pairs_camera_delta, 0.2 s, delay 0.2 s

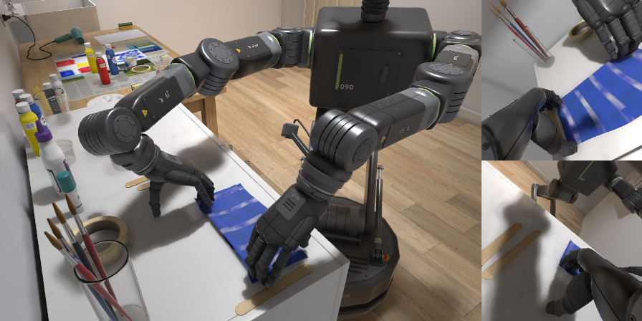R -123 86 688, -3 84 54, 87 -25 43, 80, tips 15 0 124, 21 95 125, 4 94 125, -13 95 122, -27 94 107. L 67 157 575, 10 80 60, 86 -37 35, 80, tips 15 1 124, 21 -94 125, 4 -94 125, -12 -95 122, -28 -96 107. Camera 482, -4 -82 -58

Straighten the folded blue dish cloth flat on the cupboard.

R: position x=+5 y=-45 z=-22 rotation rx=-0.3 ry=-0.5 rz=+0.7 grip=+1 thumb thumb_x=+0 thumb_y=+0 thumb_z=+0 index index_x=+0 index_y=+1 index_z=+1 middle middle_x=+1 middle_y=+1 middle_z=+0 ring ring_x=+0 ring_y=+1 ring_z=+0 little little_x=+0 little_y=+2 little_z=+0 | L: position x=+8 y=-38 z=-28 rotation rx=+0.8 ry=+0.6 rz=-0.9 grip=+1 thumb thumb_x=+0 thumb_y=+0 thumb_z=+0 index index_x=+0 index_y=+0 index_z=+0 middle middle_x=+0 middle_y=-1 middle_z=+0 ring ring_x=+0 ring_y=+0 ring_z=+0 little little_x=+0 little_y=+0 little_z=+0
